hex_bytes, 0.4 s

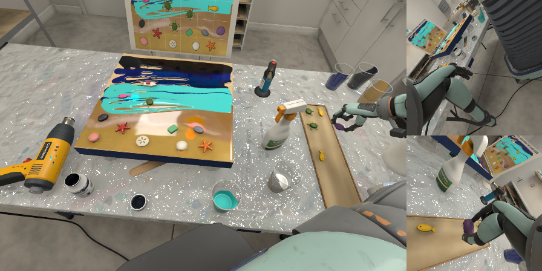R 475 494 391, 2 100 2, -71 0 71, 19, tips 12 17 104, 13 60 106, 6 36 57. L -563 509 -91, 6 100 -5, -66 0 -75, 81, tips 13 16 100, 18 -95 101, 3 -95 102. Base. Head -25 50. Camera 611, 4 83 56, 100 -5 0

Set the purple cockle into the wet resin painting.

7568A36BB8047DD897F48800800800800800800800800800800800800800800800000800800800800800800800800800800800800800800
